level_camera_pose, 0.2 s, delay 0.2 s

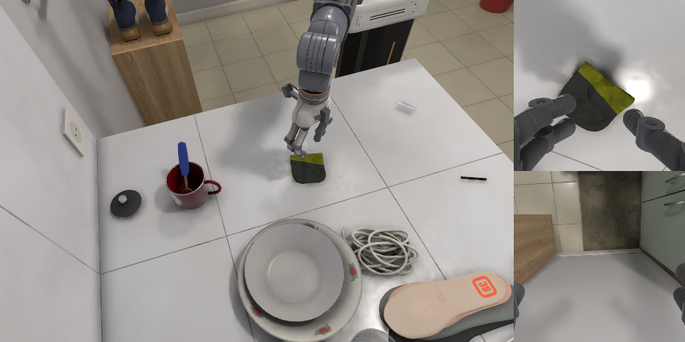R -361 439 959, 0 100 0, 29 0 -96, 126, tips 0 -75 146, 12 74 147, -12 74 147. L 85 612 495, 0 100 -1, 77 1 64, 41, tips 0 29 146, 12 -28 146, -12 -28 147. Camera 696, -5 82 57, 100 6 0
R410610490500600500529500404126t500500500i500500500m500500500 L521653374500600499577501564041t500500500i500500500m500500500

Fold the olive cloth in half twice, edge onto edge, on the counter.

L521649374500600499599500514041m500499500
